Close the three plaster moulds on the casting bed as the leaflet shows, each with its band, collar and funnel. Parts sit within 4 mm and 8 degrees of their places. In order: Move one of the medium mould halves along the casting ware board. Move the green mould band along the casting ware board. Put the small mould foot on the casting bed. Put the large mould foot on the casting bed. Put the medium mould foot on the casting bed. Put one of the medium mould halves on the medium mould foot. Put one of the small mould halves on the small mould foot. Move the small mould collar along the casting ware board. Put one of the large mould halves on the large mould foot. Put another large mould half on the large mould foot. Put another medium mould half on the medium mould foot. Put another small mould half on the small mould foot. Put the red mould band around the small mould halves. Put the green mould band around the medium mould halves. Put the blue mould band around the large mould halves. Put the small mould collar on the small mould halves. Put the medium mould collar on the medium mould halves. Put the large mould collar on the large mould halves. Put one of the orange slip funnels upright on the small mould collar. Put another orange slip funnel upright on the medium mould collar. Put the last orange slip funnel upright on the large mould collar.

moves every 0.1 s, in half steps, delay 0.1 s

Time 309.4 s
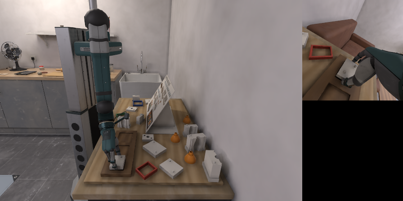C521 R466620383525597498498498400041t516507624i516582625m506545563e444484434

R500506500
R500504500
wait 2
Rt501513500i500487499
Rt501500500i500499500
Rt500498500i500502500
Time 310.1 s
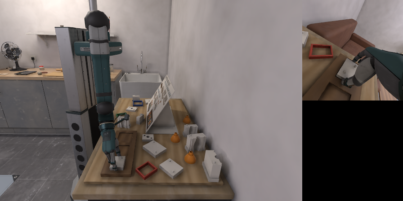C521 R466621383525597498498498400041t515507624i516582625m506545563e444486434

Rt500496500i501504500
Rt499494500i500508500m500499503
Rt499494500i500508500m500499506
Rt499498500i499505500
Rt500502500m500500506
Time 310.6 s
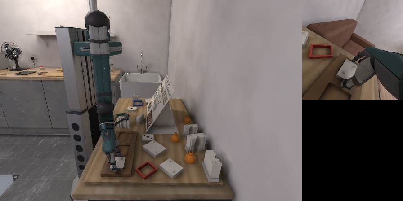C521 R466621383525597498498498400052t515500624i516590626m506544566e444486434

Rm500500505
R500498500i500499500m500499505
hold
R500496500
hold
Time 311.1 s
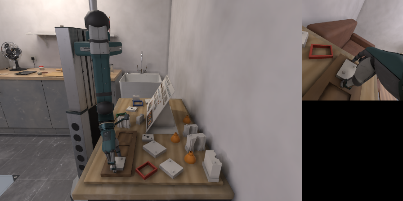C521 R466620383525597498498498400050t515502624i515591626m506543574e444486434

hold
hold
R500484500
R501468501499498501500
R507464504499496501500
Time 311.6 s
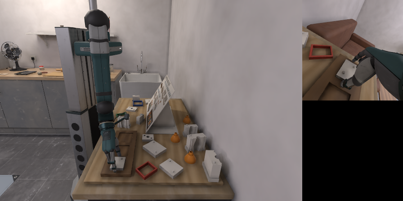C521 R466619383525597498498498400050t515502624i515591625m506543574e444484434

R517472512500492503500
R529484522500486506500
R543496531498478510500
R557500539498472513500
R564502546498468513500
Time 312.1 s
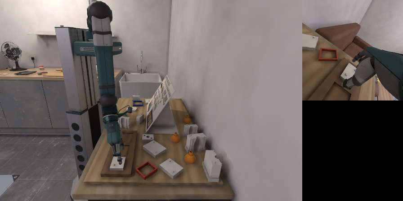C521 R472613387521598499508497400050t515502624i515591625m506543574e448478435

R568502551497466514500
R573502552497464514500
R573500552497464514500
R571502551496464513500
R567502549496466513500
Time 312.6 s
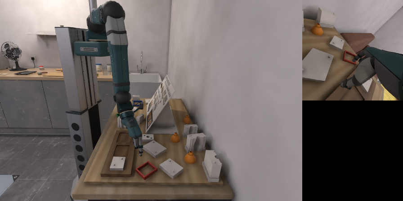C521 R489614399508600501539498408050t515502624i515591625m506543574e460476440

R560502545497470511500
R552500539497474508500
R545502532497478506500
R534504523497484506500
R524506519499488504500
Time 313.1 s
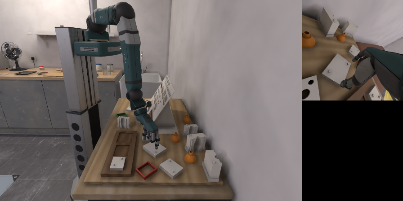C521 R502614409499600498562499421050t515502624i515591625m506543574e470476447

R515508513
R510510507500496500500
hold
R501502501
R500500500500500500500
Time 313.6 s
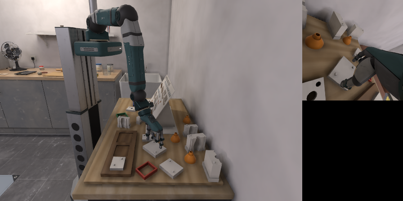C521 R506616412497600497567500426050t515502624i515591625m506543574e473478449

hold
R500502500t500494500i500506500
R501514499t500486498i500514498
R503526497i500513498
R501530499t500491499
R500526500
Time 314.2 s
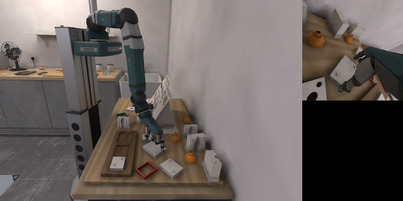C521 R506620412497600497567500426069t515490623i515604624m506543574e473481449

R499520501
R500512500
hold
R500502500
hold
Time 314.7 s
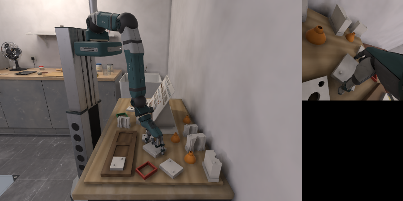C521 R506624412497600497567500426071t515488623i515606624m506543574e473485449

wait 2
R500502500t500510502i500489502
hold
R500502500t500508501i500491501
Rt500501500i500498500
Rt500505501i500494501m500500499
Rt500510502i500489502m500500497
Rt500512502i500488502
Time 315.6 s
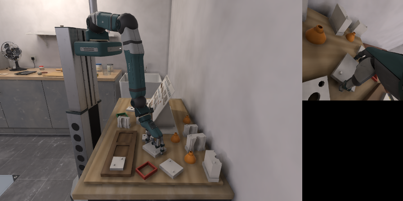C521 R506624412497600497567500426062t515494624i515598625m506543574e473486449

Rm500500497
Rt500513502i500487502m500500497
Rm500500497
R500500500501502499500t500512502m500500497
R500500500504508496500t500510501i500489501m500500497
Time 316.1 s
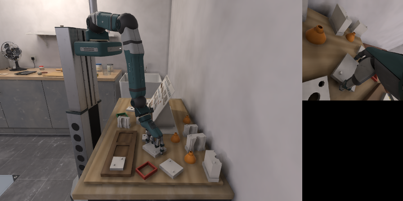C521 R506624412497600497567500426060t515495624i515597625m506543569e473486449

R499502499506514492500i501490501m500500497
R497502497509522489500t501509501m500500497
R494500497510528485500i500491501
R494500497513532482500m500501498
R496500499512532480500
